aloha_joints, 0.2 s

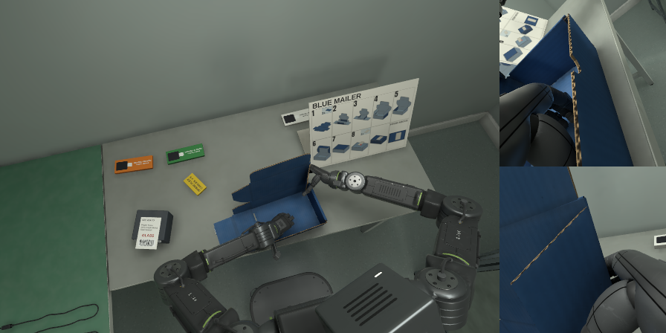R joints 46 52 -79 98 131 -6 -2, 504 -82 927, -8 88 -47, 100 9 0, 80, tips 14 -14 101, 17 78 105, 4 78 105, -10 78 102, -22 76 91. L joints 46 37 -92 110 32 -41 17, 371 11 814, 7 1 -100, -38 93 -1, 71, tips 13 3 104, 18 -81 106, 3 -81 105, -11 -81 103, -23 -82 89. Torso joints 797. Base. Camera 165 154 1947, 40 -7 -92, -25 -97 -3
[0.807, 0.652, -1.604, 1.923, 0.557, -0.716, 0.304, 0.88, 0.013, 0.003, 0.104, 0.018, -0.081, 0.106, 0.003, -0.081, 0.105, -0.011, -0.081, 0.103, -0.023, -0.082, 0.089, 0.801, 0.911, -1.381, 1.703, 2.287, -0.110, -0.030, 0.99, 0.014, -0.014, 0.101, 0.017, 0.078, 0.105, 0.004, 0.078, 0.105, -0.010, 0.078, 0.102, -0.022, 0.076, 0.091, 0.797, 0.000, 0.000, 0.000]

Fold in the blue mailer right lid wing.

[0.804, 0.646, -1.611, 1.903, 0.560, -0.703, 0.294, 0.69, 0.010, -0.007, 0.106, 0.018, -0.080, 0.106, 0.003, -0.080, 0.106, -0.011, -0.081, 0.103, -0.023, -0.082, 0.089, 0.618, 1.026, -1.148, 1.714, 2.391, -0.266, -0.187, 0.94, 0.013, -0.009, 0.103, 0.018, 0.078, 0.105, 0.004, 0.077, 0.105, -0.010, 0.078, 0.102, -0.023, 0.079, 0.090, 0.797, 0.000, 0.000, 0.000]
